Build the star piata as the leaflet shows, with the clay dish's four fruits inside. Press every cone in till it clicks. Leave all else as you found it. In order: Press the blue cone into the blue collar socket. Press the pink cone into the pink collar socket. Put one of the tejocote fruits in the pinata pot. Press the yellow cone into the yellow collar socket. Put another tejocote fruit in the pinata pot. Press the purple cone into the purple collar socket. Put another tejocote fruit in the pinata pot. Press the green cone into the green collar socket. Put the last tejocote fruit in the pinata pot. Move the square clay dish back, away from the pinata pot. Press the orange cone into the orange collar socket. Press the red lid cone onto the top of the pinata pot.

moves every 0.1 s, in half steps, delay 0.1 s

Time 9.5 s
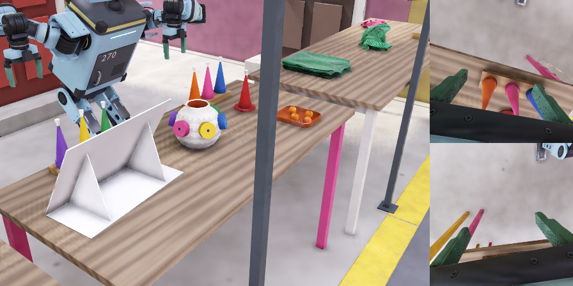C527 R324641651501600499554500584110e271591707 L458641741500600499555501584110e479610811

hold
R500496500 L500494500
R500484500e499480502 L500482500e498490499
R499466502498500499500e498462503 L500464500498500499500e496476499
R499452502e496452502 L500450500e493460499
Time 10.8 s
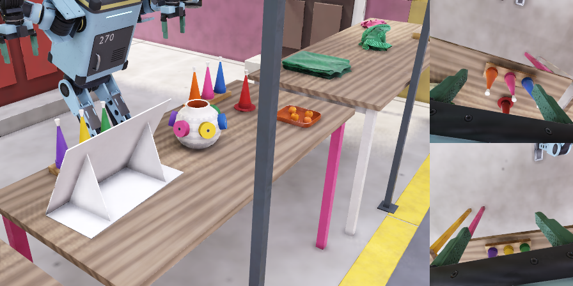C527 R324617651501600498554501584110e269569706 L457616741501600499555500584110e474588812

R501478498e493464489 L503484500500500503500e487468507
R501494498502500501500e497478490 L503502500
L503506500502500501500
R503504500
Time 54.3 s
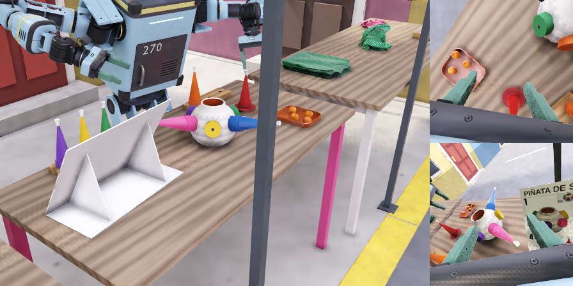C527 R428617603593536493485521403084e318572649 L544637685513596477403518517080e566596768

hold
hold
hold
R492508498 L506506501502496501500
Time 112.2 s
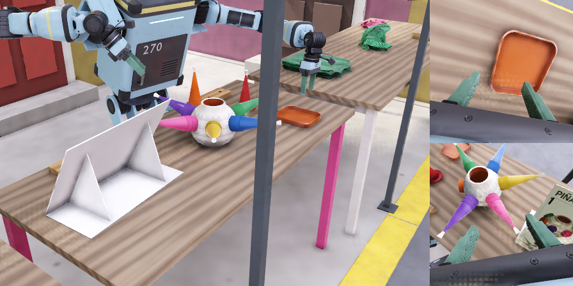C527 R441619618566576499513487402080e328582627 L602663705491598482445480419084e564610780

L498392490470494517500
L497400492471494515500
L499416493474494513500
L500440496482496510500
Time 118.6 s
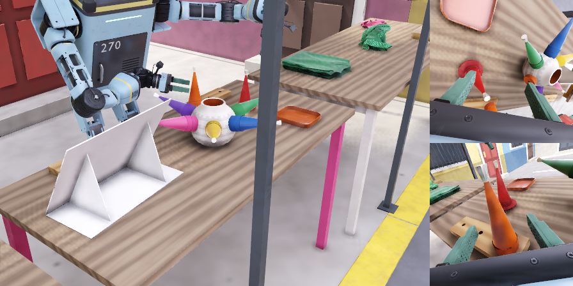C527 R475671719598521502502500400084e381662651 L557634710478586454454450426084e519604792

hold
hold
R508508501500500500496
R517518501
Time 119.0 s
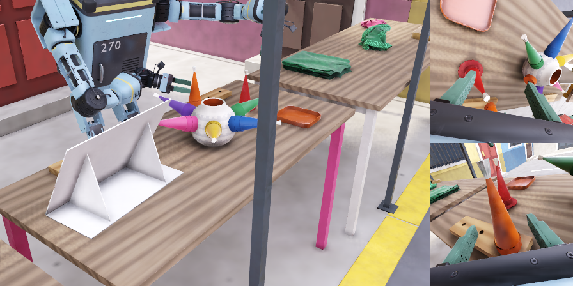C527 R476672719598521502502500400084e382663653 L556634710478586454454450427084e519604792

R526534501
R533546500500500500494
R530550501
R526546501
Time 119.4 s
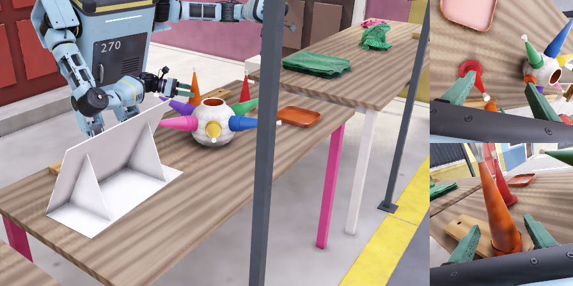C527 R482680720598521502502500400074e384664656 L557634710478586454454450426084e519604792

R517534501
R509524500500500500470
R504514500
R502506501
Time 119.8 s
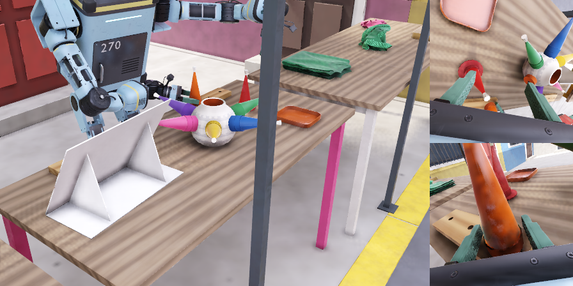C527 R485687720598521502502500400057e384665659 L556634710478586454454450426084e519604792

hold
hold
R500498500e505496494
R500488500
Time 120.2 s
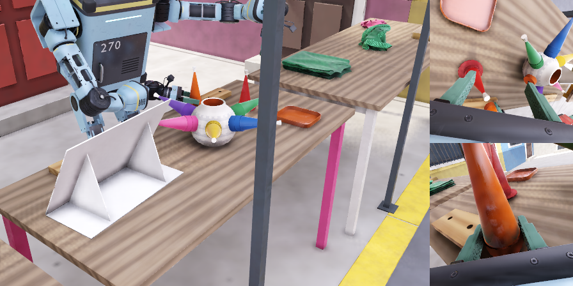C527 R485687720598521502502500400056e384665659 L556634710478586454454450426084e519604792

R500472500
R501458498497498501500
R501456492493496501500
R504460486486496502500
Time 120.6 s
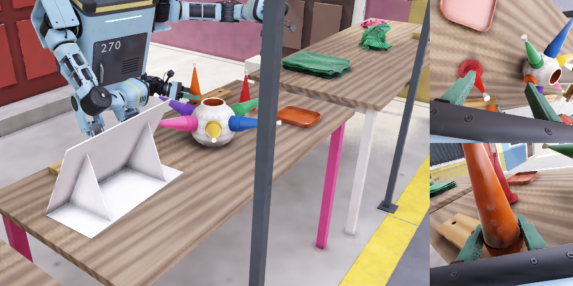C527 R485679719598521503503498400056e387662655 L556634710478586454454450427084e519604792

R509470480479492504500
R512480474473490506500
R512488468471488507500
R513490466468488508500
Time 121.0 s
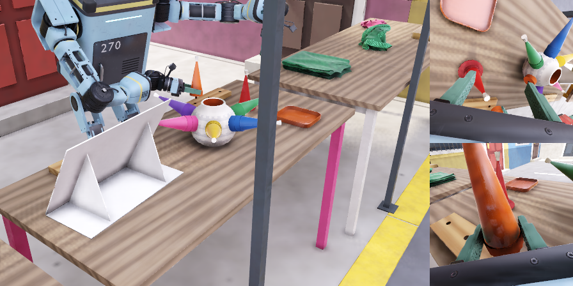C527 R488674714597525505510479403056e391654647 L557634710478586454455450427084e519604792

R513490466467488509500
R510490467467488509500
R510490467467488509500
R513490466467488509500
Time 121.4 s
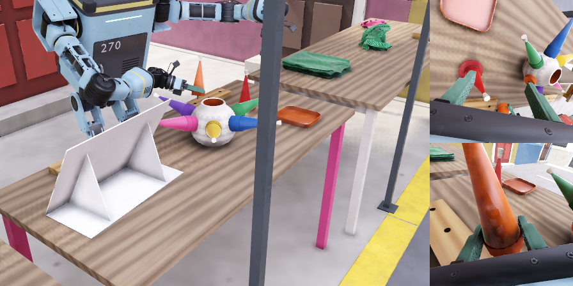C527 R490672707594533506521457412056e396642640 L557634710478586454455450426084e519604792

R515492467467488509500
R516494465465490509500
R518496464465490509500
R521498463465490509500
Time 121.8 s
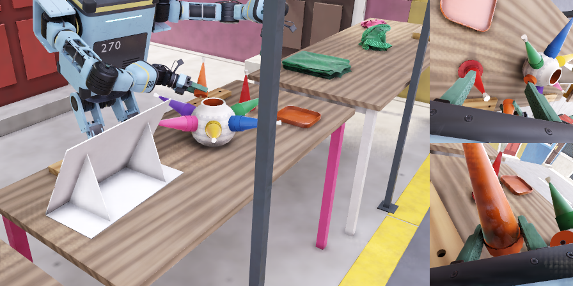C527 R494670699592540505531438427056e401629635 L556634710478586454454450426084e519604792

R518500464467488509500
R519500463467488509500
R520502461466490507500
R520502461466490507500
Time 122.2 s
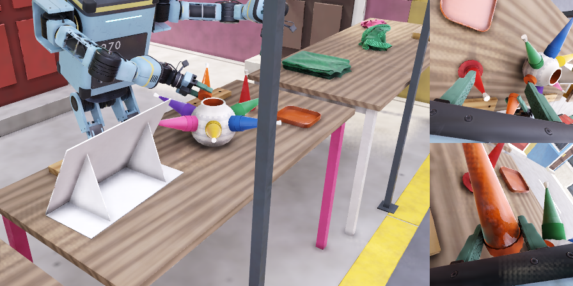C527 R498670691589546501540424448056e405617634 L556634710478586454454450426084e519604792

R519502463465490509500
R519500463467490509500
R517500466470490508500
R515500472475492506500
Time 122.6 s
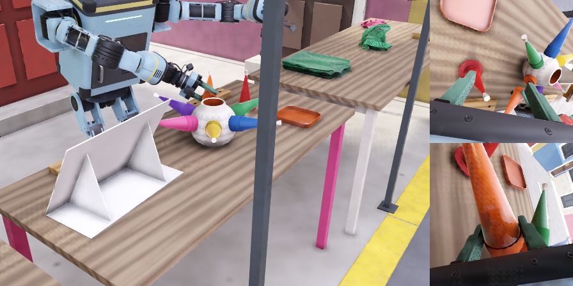C527 R502670683586551496548417471056e409606635 L557634710478586454454450426084e519604792

R511500481482494505500
R508500488489498504500
R504498495495500502500
hold
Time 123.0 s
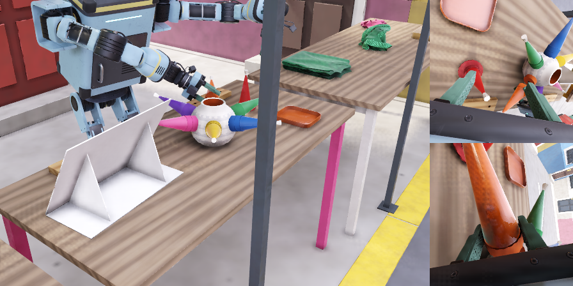C527 R504670680585553493550416480056e411602637 L557634710478586454454450426084e519604792

hold
hold
R501504494 L495502502503500499460
R502506486 L489506504508500497460
R505508480 L481514509515500491464
